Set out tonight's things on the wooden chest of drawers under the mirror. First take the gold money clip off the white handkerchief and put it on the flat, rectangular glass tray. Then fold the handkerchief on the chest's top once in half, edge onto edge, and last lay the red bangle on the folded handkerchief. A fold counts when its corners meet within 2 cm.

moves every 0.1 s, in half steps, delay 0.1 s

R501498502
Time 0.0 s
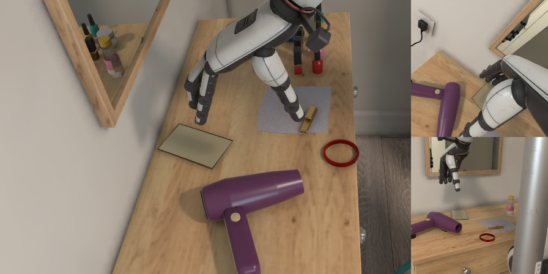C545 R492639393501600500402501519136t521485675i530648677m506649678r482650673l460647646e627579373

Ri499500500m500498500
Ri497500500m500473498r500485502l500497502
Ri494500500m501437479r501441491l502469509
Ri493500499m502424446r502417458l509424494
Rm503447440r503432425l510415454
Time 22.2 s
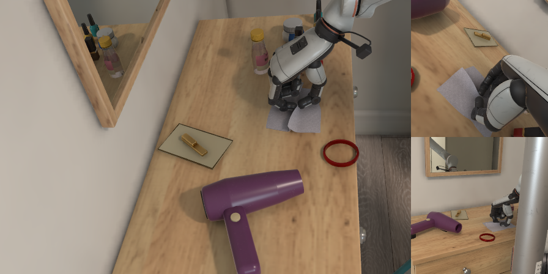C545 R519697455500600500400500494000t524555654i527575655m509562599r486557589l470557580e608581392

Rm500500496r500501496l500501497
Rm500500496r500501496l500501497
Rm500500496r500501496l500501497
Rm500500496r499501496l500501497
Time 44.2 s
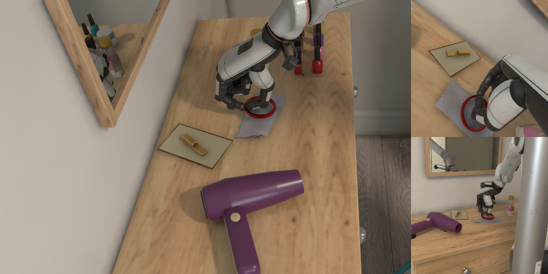C545 R490690453500600500402500521000t524555655i526577657m509562594r486559584l469558576e599584392

R574500475m500501500
R577500475t501504498i501496498m500501499r500500499l500500499
R564502478i501495498m500501498r500501497l500501498
R546506484t501505497i501495497m500501497l500501497
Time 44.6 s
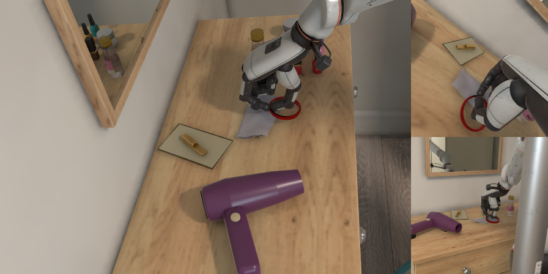C545 R506689448499600501402499521000t524555655i526577657m509563594r486559584l469558576e610580385

R530510489t501506497i501495497m500501497r500501497
R521516494
R513520497l501501499
R507524499m500500499r500501499
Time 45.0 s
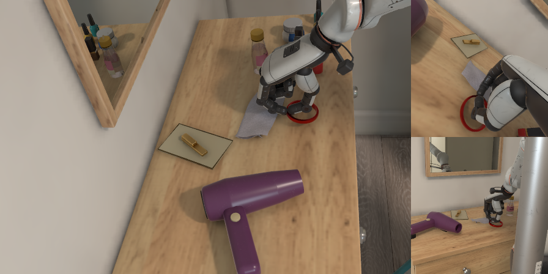C545 R513691446499600500402499521000t525555654i527576657m509564590r486560580l469559573e615579381

R503524498499500498500
R502522499
hold
Rt500504498i500496498
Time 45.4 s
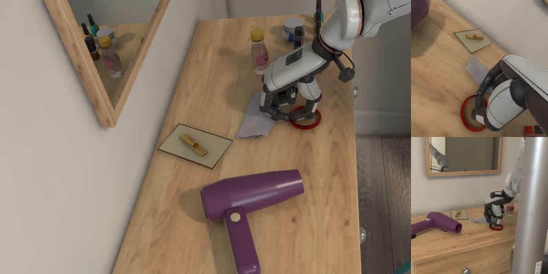C545 R514696445500600500402500521000t524555654i527576657m509564589r486561580l469560572e613579383

Rt500503499i500497499
Rt500502499m500499502r500499501l501499502
Ri500498499
Rt500501500i500499500m500500501l500500501
Rt500499500i500501500m500501499r500501499l500501499
Ri500501500
R500500500t500498500i500502500
Rt500497500i499503500
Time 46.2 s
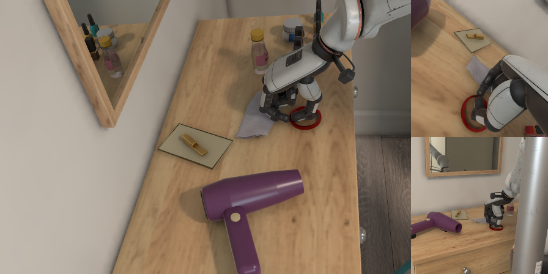C545 R514696445500600500402500521000t524554654i526578656m509564590r486561580l469560573e613579383

Rt500494501i499508500m500499502r500499502l500499501
Rt500494500i498510500m500497505r500497504l500499502
Ri499509500m500499508r499499504l500498504
R502492499m500500509r500496506l501497508
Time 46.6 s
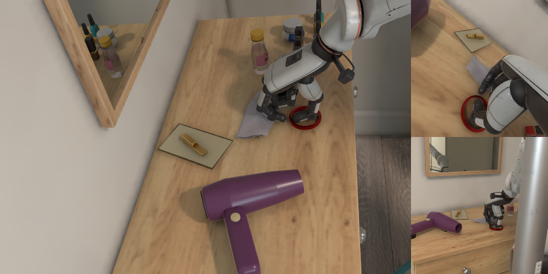C545 R514697445500600500402500521005t524547655i525587656m509562594r486559583l469559574e613579383

R502476499t500496500i499506500m499500509r500498508l501499505
R491464502501502502500i500502500m499500507l500501504
R467462510500506500500i500499500m500500503r500501505l501500502
R441472516500510500500m500500502l500500502
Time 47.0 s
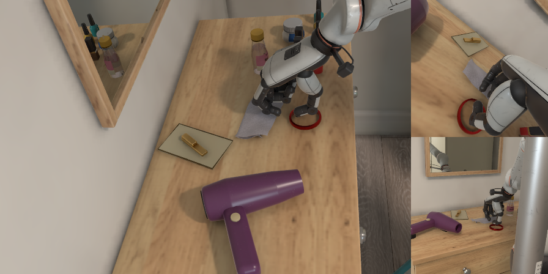C545 R512691446500600500403500522012t524544655i525592656m509562604r486557591l469557581e614579382

R416484523500514500500l500499502
R415500524500514500500l500499502
R425516521501512502500l501499501
R451528513501508502500l501499501
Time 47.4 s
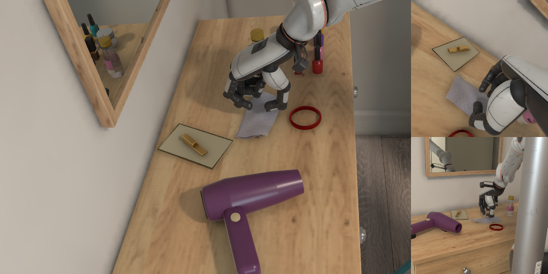C545 R495689451501600499405501532012t524543655i525591656m509561605r486557594l469556584e604581388

R478530504
R494524499502502503500
R502512499
hold
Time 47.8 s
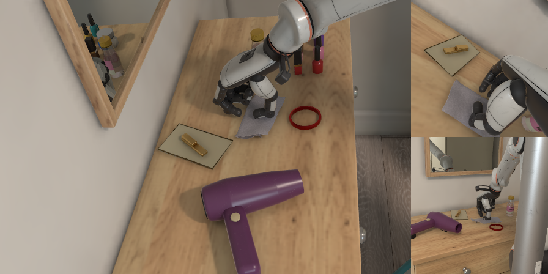C545 R490695452501600500406501534012t524543655i525591656m509561605r486557594l470555584e598584392

hold
hold
hold
R499500498495500494500t501501500
R497500500494500487500t500505500i500495500
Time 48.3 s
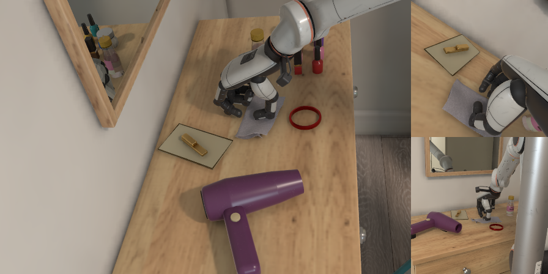C545 R490696452500600500406500535012t524543655i525591656m509561605r486557594l470555584e598584392

R498500501497500490500t500505500
Ri501495500
Rt500502500i500495500
Rt500502500i500495500
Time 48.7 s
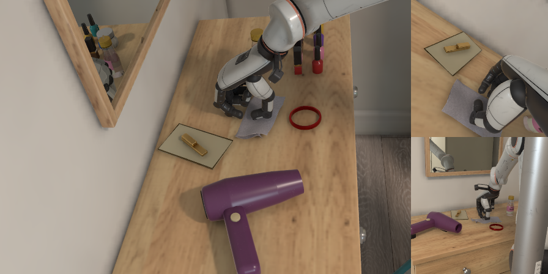C545 R490696452507600498406507534005t524547655i525587657m509561605r486557594l470555584e595585393

Rt500502500i500495500
Rt500503500i500495500
R503496500t500504500i501495500
R500486503502500506500t500504500i501494500
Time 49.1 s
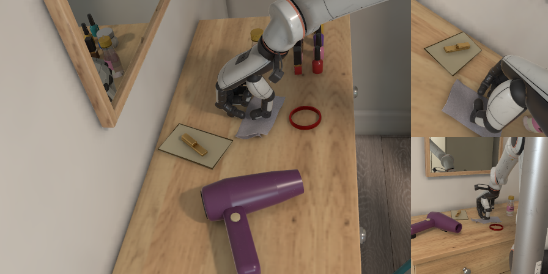C545 R490696452507600498406507534000t524550655i526581657m509561605r486557594l470555584e595585393

R495476509503500510500t500504500i501494500
R488476514505502509500t500504500i500494499
R480482516502502506500t500504500i500494499
R478490514500502503500t500505500
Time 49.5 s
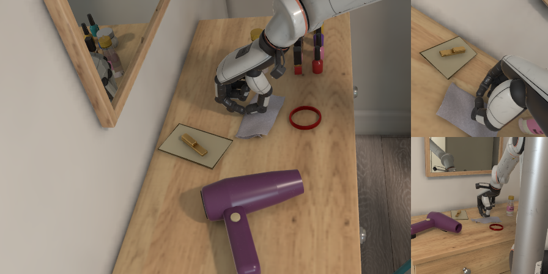C545 R488692454501600500406501535000t524555655i527574657m509561605r486557594l470555584e597584392

R480494513t500501499i500499499
R488496507t501503498i501498498m500501499r500500499l500500499
R497496502m500501497r500500497l500501497
Rm500500496r500500496l501501497
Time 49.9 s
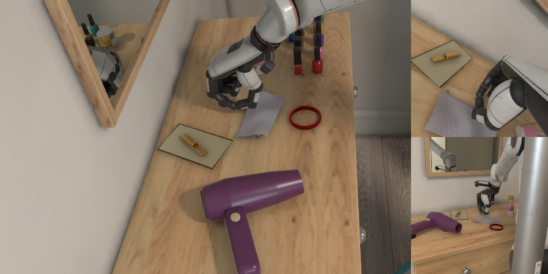C545 R484691456501600499407501536000t524556655i527574657m509562605r486557593l470555584e594586395

Rm500500495r500500496l501501497
R503498498l500500498
R506498495t500499499i499502499m500500499r500500499l500500499
R509498493500500497500t500491501i498511500m500500503r500500503l500500502
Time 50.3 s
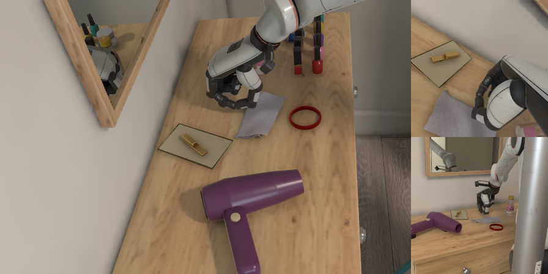C545 R484691456500600499407500536000t524556655i527574657m509562599r486557589l470556580e594585394

R513496490498500494500t500487500i498515500m500499505
R516496488498500494500i498513500m500499505l500500502
R520498487497498492500m500500503r499500503l500500502
R522502486495498491500
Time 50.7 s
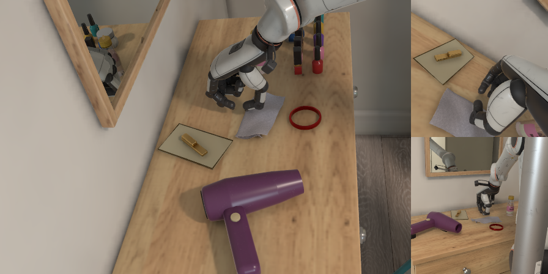C545 R487691454503600499407504536009t524545655i525588657m509561604r486557592l470556582e595585393

R517510486497498492500l501499502
R513516490
R506518495
R503516498
